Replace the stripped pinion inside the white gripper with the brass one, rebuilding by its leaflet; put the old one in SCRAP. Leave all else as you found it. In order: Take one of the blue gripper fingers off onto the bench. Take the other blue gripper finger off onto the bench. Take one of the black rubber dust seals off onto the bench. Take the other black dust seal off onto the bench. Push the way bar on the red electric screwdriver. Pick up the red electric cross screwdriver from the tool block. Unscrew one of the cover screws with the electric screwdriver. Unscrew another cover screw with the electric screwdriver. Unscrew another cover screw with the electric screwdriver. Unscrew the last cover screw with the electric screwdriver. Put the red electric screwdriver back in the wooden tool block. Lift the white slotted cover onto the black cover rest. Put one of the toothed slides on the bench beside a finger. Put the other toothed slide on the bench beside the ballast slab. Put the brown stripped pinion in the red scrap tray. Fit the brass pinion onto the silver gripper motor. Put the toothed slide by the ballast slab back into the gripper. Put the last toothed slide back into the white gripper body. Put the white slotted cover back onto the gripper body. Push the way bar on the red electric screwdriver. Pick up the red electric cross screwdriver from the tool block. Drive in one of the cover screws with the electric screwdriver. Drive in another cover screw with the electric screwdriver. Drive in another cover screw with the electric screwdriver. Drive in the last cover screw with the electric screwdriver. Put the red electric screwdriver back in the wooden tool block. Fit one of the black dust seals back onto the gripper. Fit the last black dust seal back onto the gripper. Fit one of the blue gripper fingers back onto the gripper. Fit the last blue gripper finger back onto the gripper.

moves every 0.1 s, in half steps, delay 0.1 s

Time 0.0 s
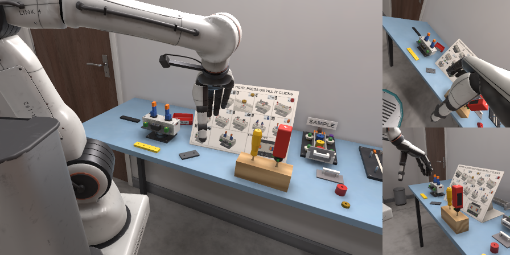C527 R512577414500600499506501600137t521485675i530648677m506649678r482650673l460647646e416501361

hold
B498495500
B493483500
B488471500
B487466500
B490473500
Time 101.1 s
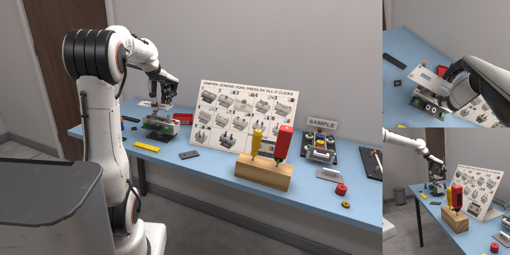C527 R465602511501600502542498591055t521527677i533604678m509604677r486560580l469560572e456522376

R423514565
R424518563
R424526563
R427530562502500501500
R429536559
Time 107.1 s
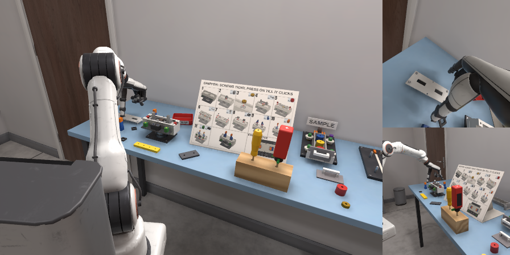C527 R427622545501600502543498590099t521485675i521647677m509562605r486557594l470556584e442540413

R506480494502488501500t500513501i500489500
R508476491502484501500i500492499
R510474488502482501500i500492499
R513474487502480501500i500489500
R517476485502480501500t500501498i500488500
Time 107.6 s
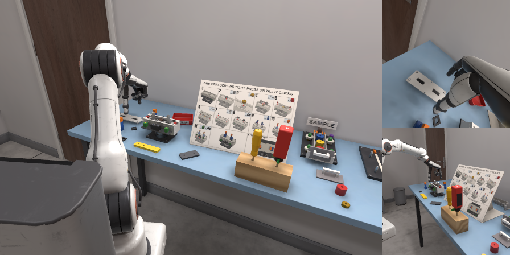C527 R428617543500600502531498595074t521501679i522630678m509562605r486557594l470556584e445537409

R516478482502480501500t500508499i500487500
R516478482500480500500t500510500i500488494
R518478483500480500500t500511500i500488487
R518482483501480503500t500511500i502488480
R519482481501482503500t500510499i502490485
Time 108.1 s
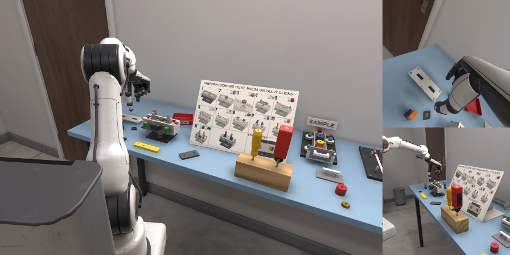C527 R432611539500600503510497599051t521512677i522606668m509562605r486557594l470556584e450532402

R519482481502482501500t500509495i502490492
R519482481500480500500t500510489i501490498
R520486480500480500500t501511480i500494499
R520484480502480501500t501511483i500495500
R518486479501480503500t501510489
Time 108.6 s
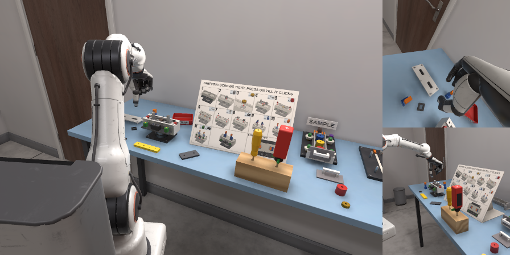C527 R437608535499600504493496600028t522528665i524592656m509562605r486557594l470556584e453529397

R520486480499480502500t501509497i500498500
R519488481499482502500t501507499
R520488480500482500500t501505500
R520488480500480500500
R521488478499480502500t500498500
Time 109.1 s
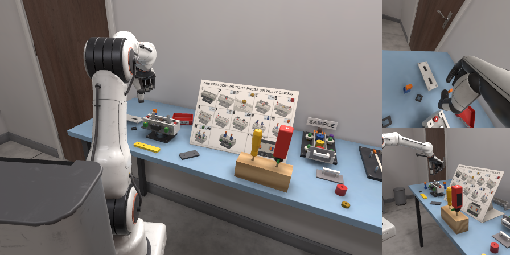C527 R442604529498600504472495596014t524541655i525590657m509562605r486557594l470556584e457527393

R520490480499480502500t501501499i501496499m500500499r500500499l500500499
R520490480500480500500t500501500i500499500m500500501r499500500l500500501
R520492480500480500500t500503499i500498499m499500500l501500500
R521492478499482502500t500501500i499502500m500500501l500500501
R521494478499482502500t500501500i500501500
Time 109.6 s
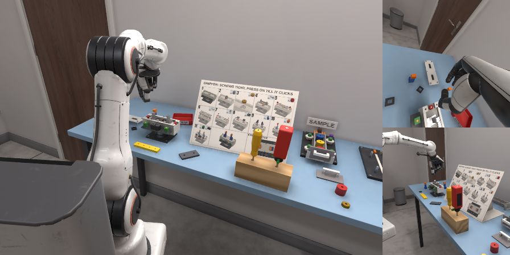C527 R447602524497600504456495589012t524542654i525589656m509562605r485557594l470556585e459527392

R521494478500480500500
R521496478500480500500r501500500
R520496477500480500500l501500500
R521498478500480500500
R521500478499480502500
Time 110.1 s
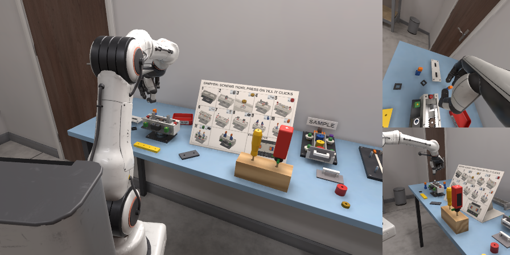C527 R452601518496600505440494580011t524543654i525590656m509562606r486557594l470556585e461527391

R521502478499480502500
R520506480500480500500
R519510481498480499500
R517514480497480501500
R516518482499480502500
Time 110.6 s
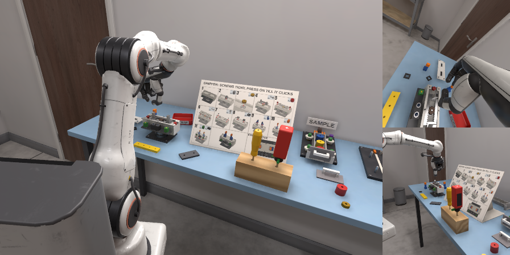C527 R457603513495600505424493565011t524543654i525590656m509562606r486557594l470556585e465528393

R514520485500480500500
R509522489498482499500
R504522493498484499500
R503518495500486500500
R502514497499490502500
